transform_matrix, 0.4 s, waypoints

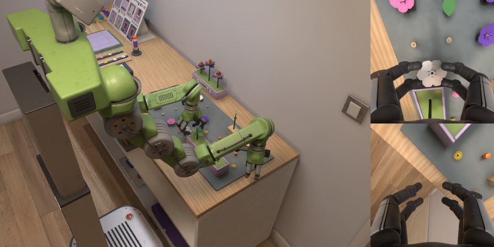R 547 -358 85, 0 0 -100, 72 69 0, 40, tips 18 -28 147, 18 28 146, -18 28 147, -18 -28 146. L 499 11 48, 0 0 -100, 98 -17 0, 32, tips 18 22 130, 18 -26 131, -18 -23 130, -18 25 131. Base. Camera -178 -898 1180, 42 59 -69, 82 -57 0
right matrix: -0.695 0.719 -0.001 0.547 0.719 0.695 -0.002 -0.358 -0.001 -0.002 -1.000 0.085; gripper: 0.040; thumb: 0.018 -0.028 0.147; index: 0.018 0.028 0.146; middle: -0.018 0.028 0.147; ring: -0.018 -0.028 0.146
left matrix: 0.175 0.985 0.002 0.499 0.985 -0.175 0.000 0.011 0.000 0.002 -1.000 0.048; gripper: 0.032; thumb: 0.018 0.022 0.130; index: 0.018 -0.026 0.131; middle: -0.018 -0.023 0.130; ring: -0.018 0.025 0.131
base: 0.000 0.000 0.000

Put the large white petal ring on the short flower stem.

right thumb: 0.018 -0.027 0.147; middle: -0.018 0.028 0.146
left matrix: 0.158 0.983 0.097 0.496 0.982 -0.167 0.092 0.005 0.107 0.081 -0.991 0.133; gripper: 0.029; index: 0.018 -0.023 0.130; ring: -0.018 0.022 0.130
